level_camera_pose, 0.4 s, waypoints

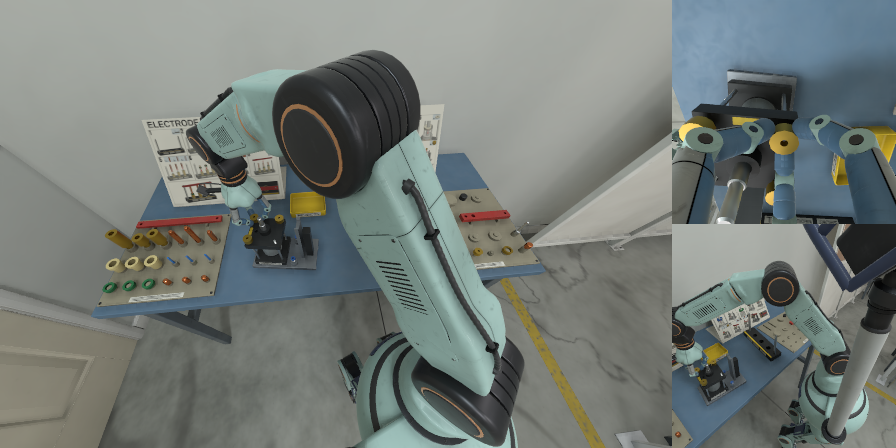R -235 512 390, 0 100 0, 45 0 89, 19, tips 0 -17 146, 15 8 147, -15 10 146. Base. Head -24 54. Camera 1520, 0 81 58, 100 0 0
R441628348500600500545500589019t500500500i500500500m500500500 B500500500 E500500

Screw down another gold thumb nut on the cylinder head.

R441628347500600500580500560005t500514493i478490488m519488488
